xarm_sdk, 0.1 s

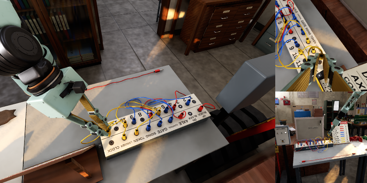R 353 -752 195, 39 -30 -87, -61 -80 0, 13. Base. Camera 365 -995 700, 26 56 -79, 93 -37 5
arm.set_servo_cartesian([352.8, -752.3, 194.5, -179.9, -29.6, -37.4])
arm.set_gripper_position(62)
base.move(0.0, 0.0, 0.0)

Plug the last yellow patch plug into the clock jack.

arm.set_servo_cartesian([352.0, -753.2, 168.4, -179.8, -30.2, -33.6])
arm.set_gripper_position(0)
